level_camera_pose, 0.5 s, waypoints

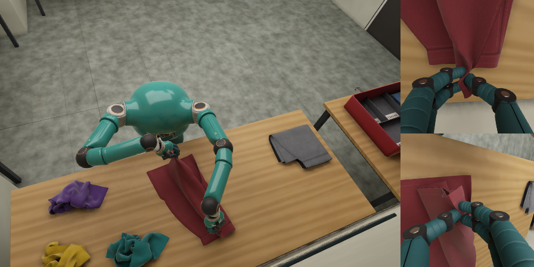R -30 1154 633, 49 84 25, 75 -55 38, 0, tips 0 -17 143, 12 -5 144, -12 -4 144. L 179 1224 289, 25 96 -11, 87 -17 46, 0, tips 0 3 145, 12 -10 146, -12 -9 145. Base. Camera 2130, 7 83 55, 100 -8 0
R492789408549584525575445538000t500500500i500500500m500500500 L545806322525596489587483546000t500500500i500500500m500500500 B500500500

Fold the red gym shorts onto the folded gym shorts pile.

R504779414539590520580456541000t500521490i500483490m500483489 L551801325519597488588489547000t500472481i500521490m500520490
